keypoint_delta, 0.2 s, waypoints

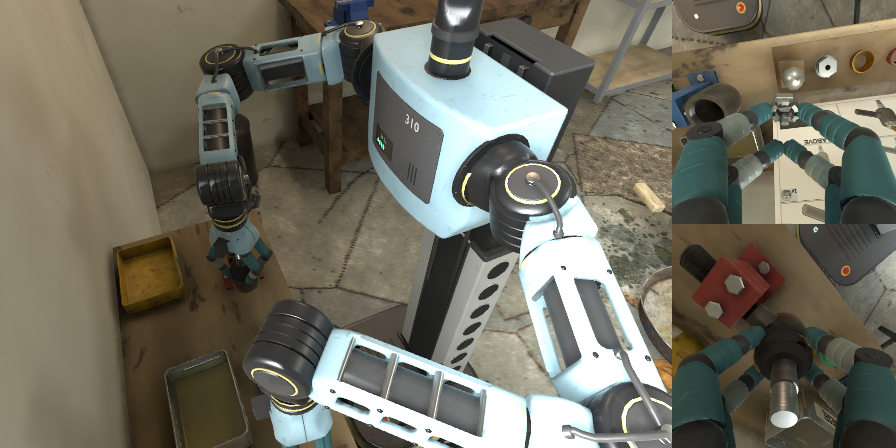R -182 673 523, 0 100 0, 94 0 -35, 30, tips 20 -23 130, 19 24 130, -19 23 130, -19 -24 130. L -41 584 190, 0 100 0, 26 0 -97, 19, tips 19 18 131, 19 -17 131, -19 -7 127, -19 7 128. Base. Camera 778, 0 72 69, 100 0 0

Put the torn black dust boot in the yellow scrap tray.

R501492501513501495486501505t499524491i501463481m501463481r501538481 L500500501497499514505499484t500491497i502514495m500502499r500498499 B500500500
